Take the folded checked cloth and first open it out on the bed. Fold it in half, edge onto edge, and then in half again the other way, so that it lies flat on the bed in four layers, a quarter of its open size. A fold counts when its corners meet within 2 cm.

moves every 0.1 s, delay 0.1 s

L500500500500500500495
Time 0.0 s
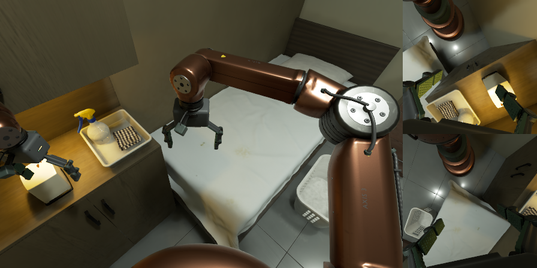C549 R494631350500600500400500504138e575568318 L386639326500600500400500504138e353577243

L506501502500501500500
L514504504501503501485
L528510510502507502500
R501500500 L543516516503511503477
L556522524504515504500
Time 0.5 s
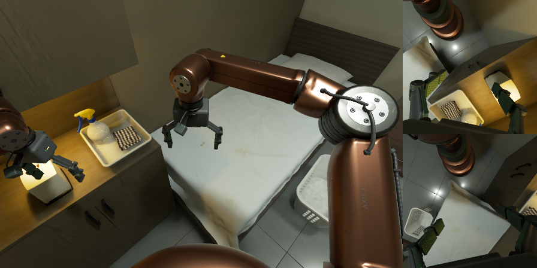C549 R494631350500600500400500504138e575568318 L393642329498600501401498510114e351584250

L564525532505517505477
L565527540506518506500e512568590
L562527548506518506473e523553587
L559527553505518506500e530534579
L556527557505519506474e537523573
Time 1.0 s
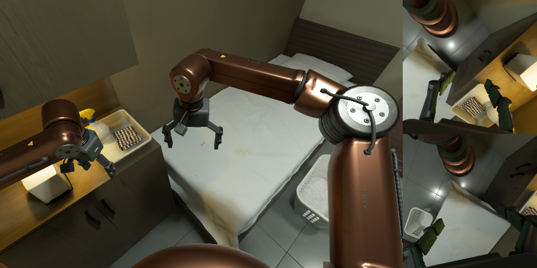C549 R494631350500600500400500504138e575568318 L417652344492599509406490532079e356607282

L553527559505519507500e542516568
L550527560505519507478e544508561
R500500499 L542528559505518507500e541508551
L531528559504518507500e539510543
L514527559503518507500
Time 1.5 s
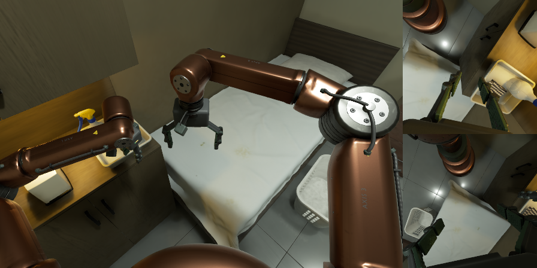C549 R494631350500600500400500504138e575568318 L436663367486598516418479554048e372613306

L497526558502518507500
L481524555502517506500
L468522551501516505500
L460520548501515505500
L456520546501514505500
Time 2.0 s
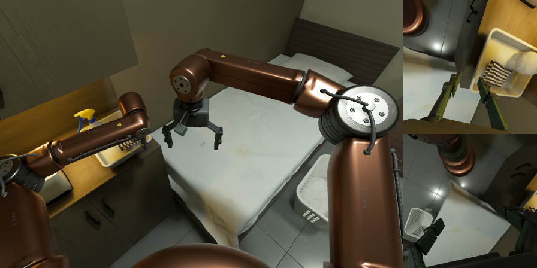C549 R494631350500600500400500504138e575568318 L431672389482596521435473571048e379617312

L459517541501512504500
L465515533500510504500
L475510523500507502500
hold
L491502505501502501500
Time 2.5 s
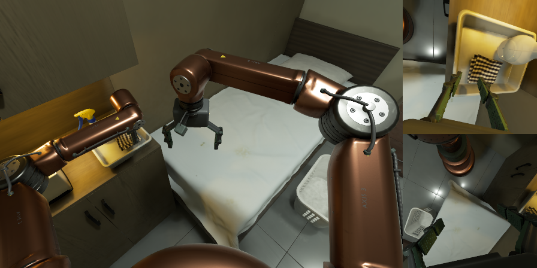C549 R494631350500600500400500504138e575568318 L420678401481595523446470579048e380619313

hold
hold
hold
hold
L499500500498499498500
L498500502496499496500
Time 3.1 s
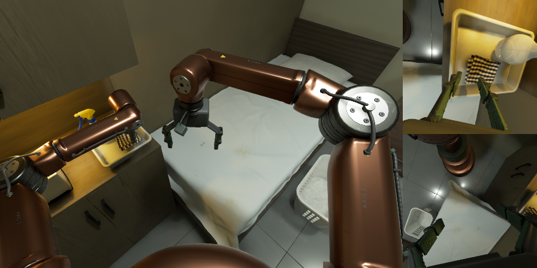C549 R494631350500600500400500504138e575568318 L418678402480595524447469579048e380619313

L497501504493499493500
L495502505490499490500
L494504506487499487500
L494506506486499486500
L495514505488499488500
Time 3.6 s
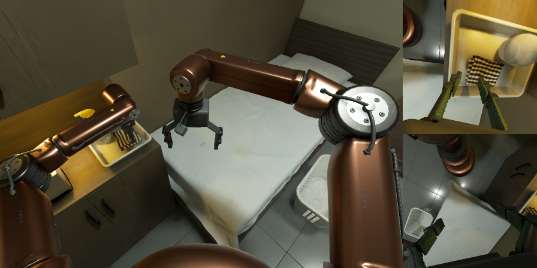C549 R494631350500600500400500504138e575568318 L417679403491599512443486581048e384619316

L496521504491500491500
L498526503
L499525501497500497500
L500518500
hold
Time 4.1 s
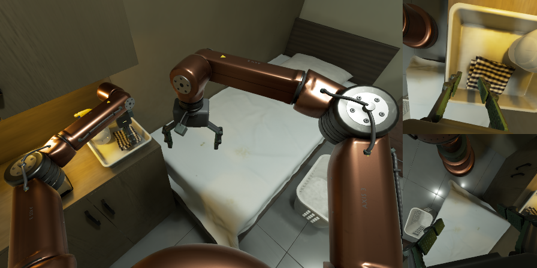C549 R494631350500600500400500504138e575568318 L415687405502600501442500581048e388623318

hold
L500500500
hold
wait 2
L500501500501500501500
L500502500
